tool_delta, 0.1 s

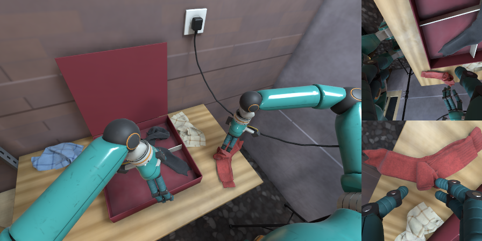R 258 619 423, -4 100 -5, -49 -6 -87, 44, tips 0 -31 146, 12 30 147, -12 30 147. L -6 515 220, 37 93 5, -14 0 99, 110, tips 0 64 146, 12 -63 147, -12 -63 147. Base. Camera 1447, 6 75 65, 100 -8 0

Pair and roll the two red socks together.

R493525502511500494501t500500500i500500500m500500500 L500500500t500500500i500500500m500500500
